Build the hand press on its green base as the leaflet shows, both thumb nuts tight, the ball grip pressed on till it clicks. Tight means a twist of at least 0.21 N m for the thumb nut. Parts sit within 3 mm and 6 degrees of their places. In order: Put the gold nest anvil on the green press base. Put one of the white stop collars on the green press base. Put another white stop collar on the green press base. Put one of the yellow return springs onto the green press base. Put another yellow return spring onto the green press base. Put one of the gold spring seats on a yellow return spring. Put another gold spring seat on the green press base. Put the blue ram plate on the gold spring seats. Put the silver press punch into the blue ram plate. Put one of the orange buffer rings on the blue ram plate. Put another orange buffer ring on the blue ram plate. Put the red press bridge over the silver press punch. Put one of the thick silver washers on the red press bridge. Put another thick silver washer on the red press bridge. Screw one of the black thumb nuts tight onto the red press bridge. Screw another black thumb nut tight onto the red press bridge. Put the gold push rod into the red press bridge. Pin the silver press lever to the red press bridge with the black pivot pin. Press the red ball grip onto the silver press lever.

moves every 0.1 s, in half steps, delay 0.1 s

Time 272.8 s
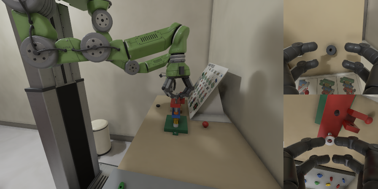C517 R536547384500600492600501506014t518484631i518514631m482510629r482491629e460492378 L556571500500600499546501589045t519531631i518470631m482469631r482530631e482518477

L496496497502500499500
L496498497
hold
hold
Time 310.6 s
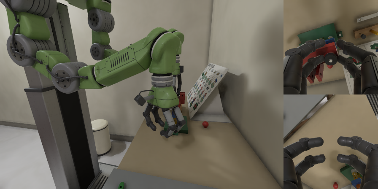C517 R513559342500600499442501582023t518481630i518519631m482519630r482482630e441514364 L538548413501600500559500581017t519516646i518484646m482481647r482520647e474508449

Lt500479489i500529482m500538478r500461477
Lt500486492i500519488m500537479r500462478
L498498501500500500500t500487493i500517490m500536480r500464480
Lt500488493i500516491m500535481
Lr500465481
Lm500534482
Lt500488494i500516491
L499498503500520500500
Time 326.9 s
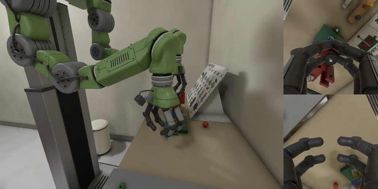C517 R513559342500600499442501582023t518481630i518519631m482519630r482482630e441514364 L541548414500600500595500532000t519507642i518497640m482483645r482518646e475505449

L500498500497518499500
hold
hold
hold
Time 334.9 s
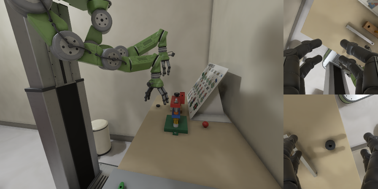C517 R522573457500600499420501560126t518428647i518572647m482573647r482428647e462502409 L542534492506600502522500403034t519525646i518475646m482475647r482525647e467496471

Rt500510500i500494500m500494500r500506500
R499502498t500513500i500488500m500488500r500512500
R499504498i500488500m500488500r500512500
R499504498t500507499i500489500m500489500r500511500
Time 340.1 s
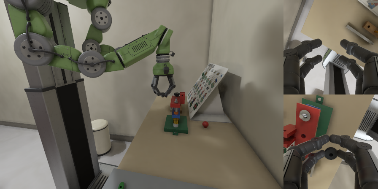C517 R525545399500600500400500495000t518491643i518505642m482518646r482482646e453505381 L542534492506600502522500403034t519525646i518475646m482475647r482525647e468498471

R559462412499476498500
R539490440499484498500
R518516469499492498500
R504520489
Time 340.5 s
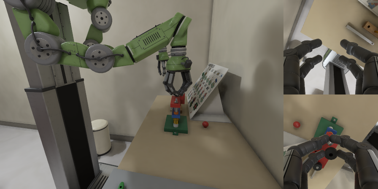C517 R536541384500600500402500481000t518491643i518505642m482518646r482482646e463501376 L542534492506600502522500403034t519525646i518475646m482475647r482525647e468498471

hold
hold
hold
hold
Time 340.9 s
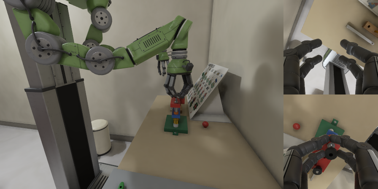C517 R536543383501600500402501481000t518491643i518505642m482518646r482482646e463503376 L542534492506600502522500403034t519525646i518475646m482475647r482525647e468498471

R497504499
R498510496
R496512497
R496512497
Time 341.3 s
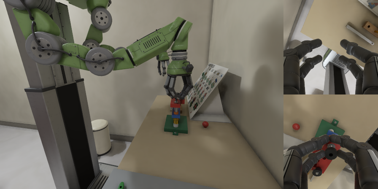C517 R537544383501600500402501481000t518491643i518505642m482518646r482482646e463503376 L542534492506600502522500403034t519525646i518475646m482475647r482525647e468498471

R496512500
R496512500500506500500
R491508500500534500500
R486504498500566500500
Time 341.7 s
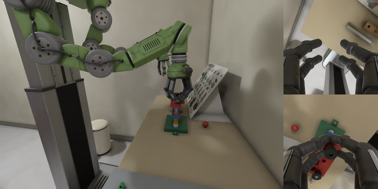C517 R536547383501600500401501484000t518491643i518505642m482518646r482481646e462505376 L542534492506600502522500403034t519525646i518475646m482475647r482525647e468498471

R483500502500584500500
R484500504500588500500
R485500505500590500500
R487500506500582500500
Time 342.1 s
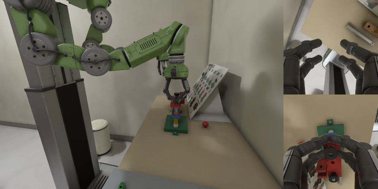C517 R533547384501600499413501549000t518491643i518505642m482518646r482481646e459503376 L542534492506600502522500403034t519525646i518475646m482475647r482525647e468498471

R493500504500552500500
R496498500500520500500
hold
hold
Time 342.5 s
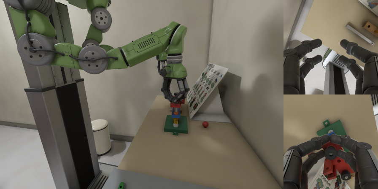C517 R532547384501600499427501568000t518491643i518505642m482518646r482481646e458502376 L542534492506600502522500403034t519525646i518475646m482475647r482525647e468498471

hold
R497496499t500497501i500504501m500490496r500510496
Rt500490503i500513504m500499499r500501499
R501498497t500485503i500519504m500506500r500494500
R509498491t500487503i500516504m500506501r500494501
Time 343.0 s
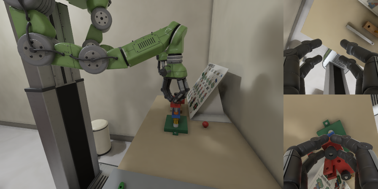C517 R532547384500600499426501568005t518488644i518509643m482519646r482481646e458501376 L542534492506600502522500403034t519525646i518475646m482475647r482525647e468498471

R519498484t500493501m500506501r500494501
R528498497r500497500
R530500514r500499500
R497500539m500494499
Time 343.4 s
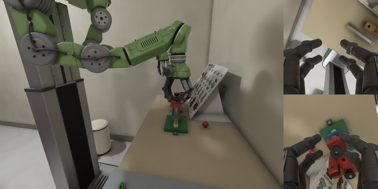C517 R537547384500600499426501568033t518475646i518524647m482532648r482475647e463500376 L542534492506600502522500403034t519525646i518475646m482475647r482525647e468498471

R458498550m500493498
R447496524m500497499
R457496486
R462498465
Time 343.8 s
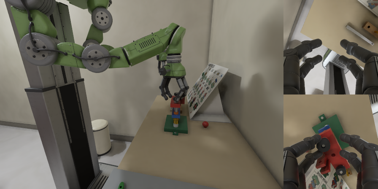C517 R532547391501600499426501568034t518475647i518525647m482525646r482474647e457501378 L542534492506600502522500403034t519525646i518475646m482475647r482525647e468498471

R463504458r500509498
R497502450r500513497
R536500446r500513497e544498485 Le503498501
R547498478r500504499
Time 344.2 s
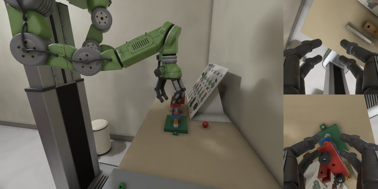C517 R529547381501600499427501568034t518475646i518525647m482525646r482475646e456502374 L542534491506600502522500403034t519525646i518475646m482475647r482525647e468498471

R537500515r500499501
R533498535 L500498500
R530500537m500491499
R494498546m500488499
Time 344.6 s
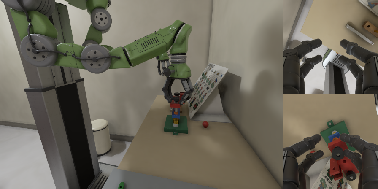C517 R536547382500600499426500567034t518475646i518525647m482534647r482476646e462501375 L542534492506600502522500403034t519525646i518475646m482475647r482525647e468498471

R454498550m500490499
R442498522m500498500
R456498484m500501500
R461500463
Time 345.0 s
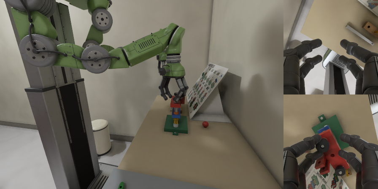C517 R532547391501600499426501568034t518475647i518525647m482523646r482473647e457502378 L542534492506600502522500403034t519525646i518475646m482475647r482525647e468498471

R463502458m500502500r500511498
R496500453r500516497
R537498448r500515497
R549498478r500504499
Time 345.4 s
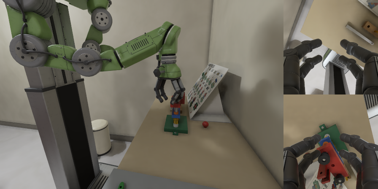C517 R527547383501600499426501568034t518475646i518525647m482525647r482473647e453503375 L542534491506600502522500403034t519525646i518475646m482475647r482525647e468498471

R540502513r500498501
R534500532500500500500
R531500536m500492499
R496502545m500489499
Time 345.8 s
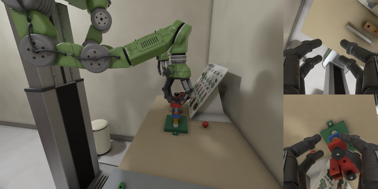C517 R536547382500600499426500567034t518475646i518525647m482534647r482476646e461500375 L542534492506600502522500403034t519525646i518475646m482475647r482525647e468498471

R455500549m500490499
R444500522m500497500
R456498484m500501500
R463500463
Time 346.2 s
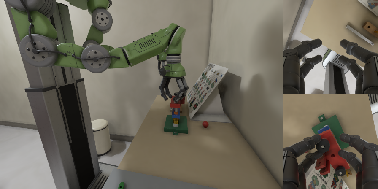C517 R532547391501600499426501568034t518475646i518525647m482523646r482473647e457501378 L542534492506600502522500403034t519525646i518475646m482475647r482525647e468498471

R465504462r500510498
R500504455r500514497
R540500451r500513497
R551498477r500505499
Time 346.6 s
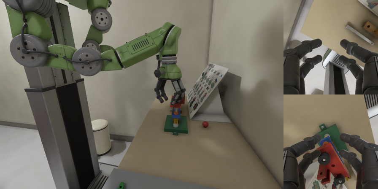C517 R528548383500600499426501568034t518475646i518525647m482525647r482473647e453503375 L542534491506600502522500403034t519525646i518475646m482475647r482525647e468498471

R538500514r500499501
R532500533
R535500529m500490499
R524500517m500488498
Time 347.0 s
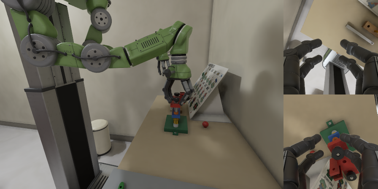C517 R536548383499600499426500567034t518475646i518525647m482534648r482476646e462500375 L542534492506600502522500403034t519525646i518475646m482475647r482525647e468498471

R509498504m500489498r500499500
Rm500497499
hold
R494498505
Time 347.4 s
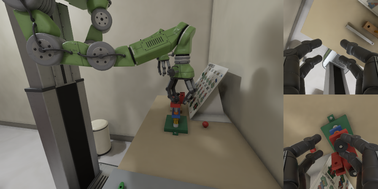C517 R539548385500600499426500568035t518475646i518526647m482525646r482475647e464499376 L542534492506600502522500403034t519525646i518475646m482475647r482525647e468498471

R470498529i500498499
R445498546m500499500
R445498523m500501501
R455496487i500501500
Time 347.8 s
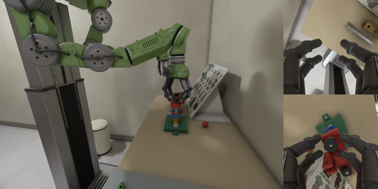C517 R535548390500600499426501568033t518475646i518524646m482523646r482475647e459500378 L542534492506600502522500403034t519525646i518475646m482475647r482525647e468498471

R462498465
R462502456r500509498
R493500450r500515498
R532498448r500514497
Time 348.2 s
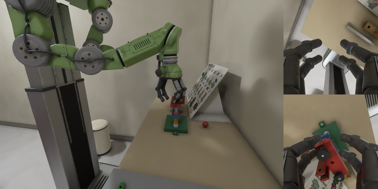C517 R528547386501600499426501568034t518475646i518525646m482525647r482466648e452502376 L542534492506600502522500403034t519525646i518475646m482475647r482525647e468498471

R547496478r500505499
R539500516r500499500
R534500532r500497501
R531498536m500493499
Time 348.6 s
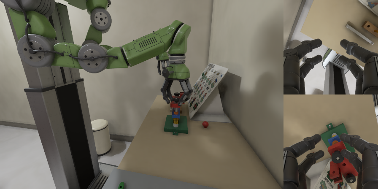C517 R534547381499600499426500567034t518475646i518525646m482531648r482478646e459500375 L542534491506600502522500403034t519525646i518475646m482475647r482525647e468498471

R496500545m500490498
R457500548m500491498
R445500521m500498499
R456498484m500501500
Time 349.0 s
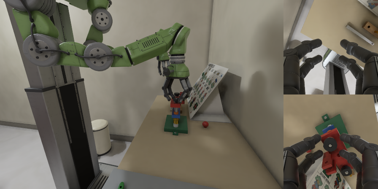C517 R535548390500600499426501568034t518475646i518525646m482524646r482475647e459500378 L542534492506600502522500403034t519525646i518475646m482475647r482525647e468498471

R462500465
R464504460r500510498
R498502452r500514497
R538500447r500514497
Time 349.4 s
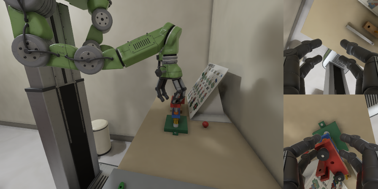C517 R528548385501600499426501568034t518475646i518525646m482524646r482466648e452502376 L542534492506600502522500403034t519525646i518475646m482475647r482525647e468498471

R549498478r500504499
R537500515r500499501
R531498536
R530498537m500491499r500498501
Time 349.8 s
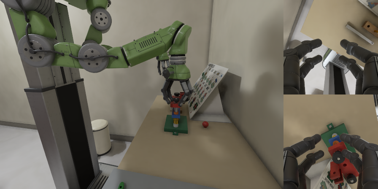C517 R534548381499600499426500567034t518475646i518525646m482533647r482477646e460500375 L542534491506600502522500403034t519525646i518475646m482475647r482525647e468498471

R496500545m500489498
R455502549m500491499
R445500521m500498500
R458496483m500501500
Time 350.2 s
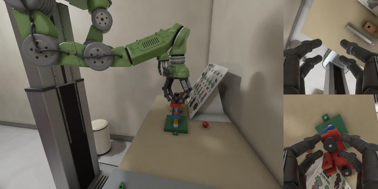C517 R535548390500600499426501568034t518475646i518525646m482523646r482476647e459500378 L542534492506600502522500403034t519525646i518475646m482475647r482525647e468498471

R462498465
R463500463m500502500r500509498
R496500453r500514497
R536498446r500514497
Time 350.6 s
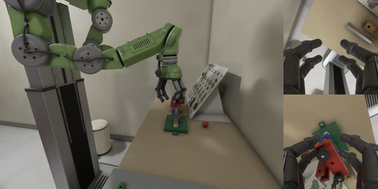C517 R528548386501600499426501568034t518475646i518525646m482524646r482466648e452501376 L542534492506600502522500403034t519525646i518475646m482475647r482525647e468498471

R546498475r500505499
R536500513r500499500
R530500534r500497501
R530498537m500493499
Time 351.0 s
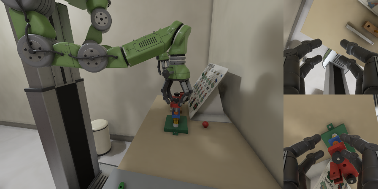C517 R534548380499600499426500567034t518475646i518525646m482531647r482477646e459499374 L542534491506600502522500403034t519525646i518475646m482475647r482525647e468498471

R498500546m500490499
R460500549m500490499
R444502522m500497500
R456496484m500501500
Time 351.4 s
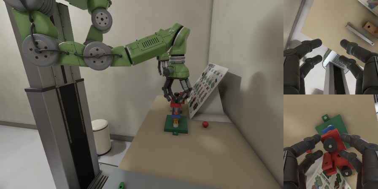C517 R534548390500600499426501568034t518475646i518525646m482524646r482475646e459499378 L542534492506600502522500403034t519525646i518475646m482475647r482525647e468498471

R461500463
R462502461r500511498
R496502453r500515497
R539498449r500514497
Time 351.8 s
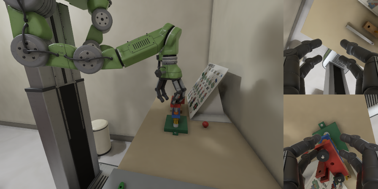C517 R527548385501600499426501568034t518475646i518525646m482525646r482467648e452501376 L542534492506600502522500403034t519525646i518475646m482475647r482525647e468498471

R551498477r500504499
R538500514r500498501
R533500535m500499500
R537500533m500492499
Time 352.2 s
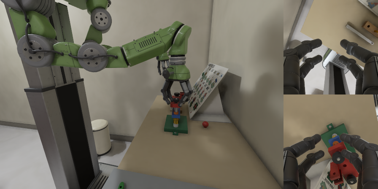C517 R534548380499600499426500567034t518475646i518525646m482532647r482478646e459499374 L542534491506600502522500403034t519525646i518475646m482475647r482525647e468498471

R527500518m500489499
Rm500490498
Rm500497500
Rm500499500
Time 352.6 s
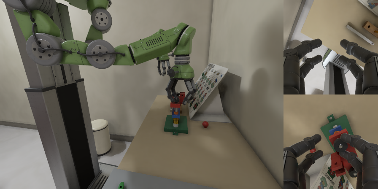C517 R539548385499600499426500568036t518475646i518527646m482525646r482476646e464497376 L542534492506600502522500403034t519525646i518475646m482475647r482525647e468498471

R494498505i500498500
R470498529
R447496547i500498501
R444496522i500500501m500501500
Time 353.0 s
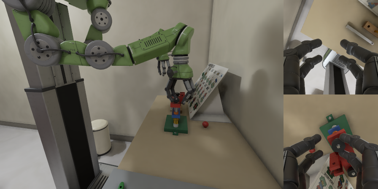C517 R538548387500600499427501568034t518475646i518525646m482524647r482476646e462498377 L542534492506600502522500403034t519525646i518475646m482475647r482525647e468498471

R456496484
R461500463
R462504456r500509498
R495504449i500500499r500514498
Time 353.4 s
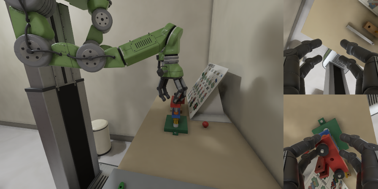C517 R529547388501600499426501568034t518475646i518525647m482525647r482464648e454500377 L542534492506600501523500403034t519525646i518475646m482475647r482525647e468498471

R536502446r500514497
R547500478r500504499
R538500517r500499500
R533498535r500497501
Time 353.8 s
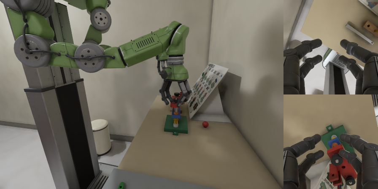C517 R533548379500600500427500568034t518475646i518524646m482525647r482478645e458499374 L541534491507600502522500403034t519525646i518475646m482475647r482525647e468498471

R531498536m500493499
R496498545m500489498
R454498548m500490498
R443498520m500497499
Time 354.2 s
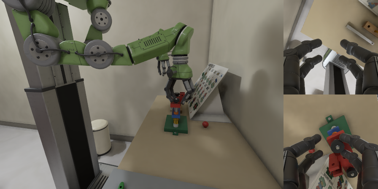C517 R537548387500600499426500568034t518475646i518525646m482526647r482475646e462498377 L542534492506600502522500403034t519525646i518475646m482475647r482525647e468498471

R458496483m500501500
R461500463m500502501
R462502456m500502501r500510498
R490504445r500515497
